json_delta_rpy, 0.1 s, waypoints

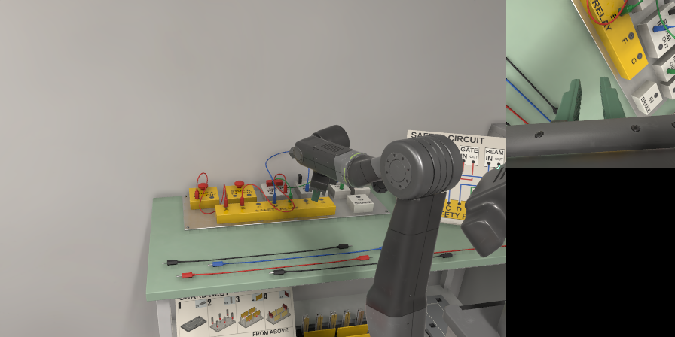R 550 16 998, 46 -5 -89, 79 -44 43, 23. Base. Camera -498 411 1575, 89 -17 -41, -18 -98 2

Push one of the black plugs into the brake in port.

{"arm": {"position": {"x": -29.2, "y": -9.6, "z": -40.9}, "rotation": {"roll": -19.7, "pitch": 16.4, "yaw": 3.1}}, "base": {"forward": 0.2, "left": -0.2, "turn_left": 0.0}}
